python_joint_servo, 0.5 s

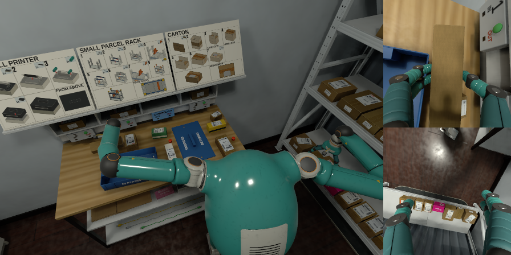R joints -42 64 65 130 -91 93 158, 199 -519 71, 0 0 -100, 87 50 0, 126, tips 0 -75 146, 12 74 147, -12 74 147. L joints 94 119 -85 93 -100 62 20, 427 712 141, 21 47 -86, 93 18 33, 50, tips 0 34 145, 12 -33 147, -12 -33 146. Torso joints 389. Base. Camera -365 265 1084, 67 -5 -74, -11 -99 -3
right.servo_j([-0.734, 1.117, 1.141, 2.267, -1.592, 1.617, 2.754])
right.gripper.move(0.126)
right.move_thumb(0.000, -0.075, 0.146)
right.move_index(0.012, 0.074, 0.147)
right.move_middle(-0.012, 0.074, 0.147)
left.servo_j([1.643, 2.080, -1.490, 1.624, -1.751, 1.081, 0.357])
left.gripper.move(0.050)
left.move_thumb(0.000, 0.034, 0.145)
left.move_index(0.012, -0.033, 0.147)
left.move_middle(-0.012, -0.033, 0.146)
torso.move(0.389)
base.move(0.000, 0.000, 0.000)

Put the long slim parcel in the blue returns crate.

right.servo_j([-0.734, 1.115, 1.151, 2.267, -1.587, 1.621, 2.752])
left.servo_j([1.666, 2.165, -1.487, 1.852, -1.903, 1.192, 0.693])
left.gripper.move(0.035)
left.move_thumb(0.000, 0.005, 0.136)
left.move_index(0.012, -0.010, 0.141)
left.move_middle(-0.012, -0.010, 0.140)
torso.move(0.387)
